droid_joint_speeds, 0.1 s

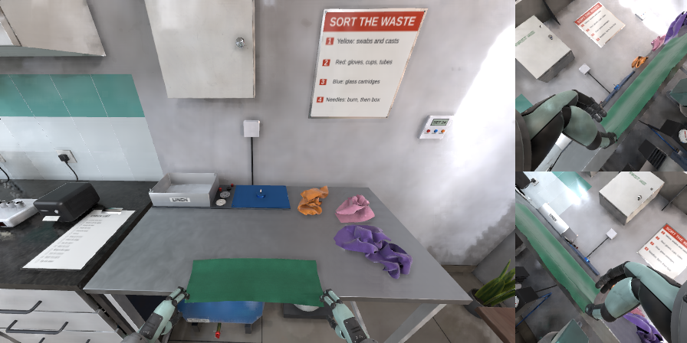R joints -2 59 -51 135 -32 -56 101, 333 -180 39, 58 16 -80, 77 20 60, 30, tips 13 18 104, 18 61 105, 4 61 105. L joints -18 56 -32 134 -34 -37 89, 329 217 40, 58 -17 -80, -77 21 -60, 30, tips 12 -18 104, 17 -61 105, 4 -60 105. Torso joints 333. Base. Head 2 27. Camera 106 3 599, 87 2 -49, 3 -100 0

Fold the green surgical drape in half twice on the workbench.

[-0.23, -0.15, 0.03, -0.39, -1.24, 0.30, 0.74, 0.63, 0.000, 0.000, 0.000, 0.000, 0.000, 0.000, 0.000, 0.000, 0.000, -0.40, -0.62, 0.40, -0.40, -1.87, 0.88, 0.91, 0.63, 0.000, 0.000, 0.000, 0.000, 0.000, 0.000, 0.000, 0.000, 0.000, 0.001, 0.000, 0.000, 0.00, 0.00, 0.00]
